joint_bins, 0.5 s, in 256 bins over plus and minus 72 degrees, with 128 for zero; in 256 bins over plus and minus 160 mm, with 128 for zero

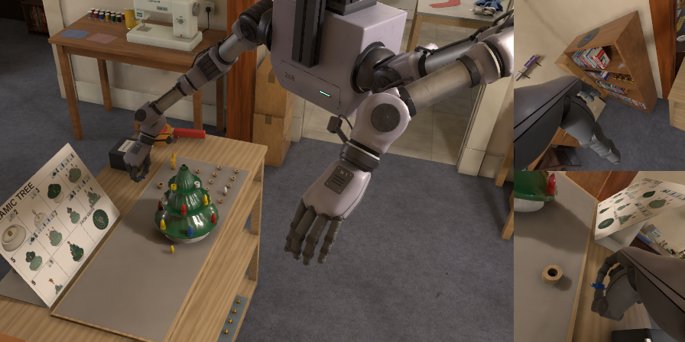R joints -16 47 56 114 -35 -83, 258 -597 887, 4 2 -100, 97 23 5, 2, tips 15 34 108, 22 56 110, 5 45 64, -12 42 58, -28 39 52. L joints -5 128 127 86 -36 55, 488 386 1466, 0 0 -100, -100 0 0, 96, tips 15 12 123, 26 -105 124, 5 -106 125, -16 -106 122, -40 -102 103. Torso joints 802. Base. Camera 1029 775 2083, -57 -57 -60, -73 69 4

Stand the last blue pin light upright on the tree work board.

127 128 129 128 129 129 1 128 128 128 128 128 128 128 128 128 128 128 128 128 128 128 128 128 128 128 128 128 255 128 128 128 128 128 128 128 128 128 128 128 128 128 128 128 128 128 128 128
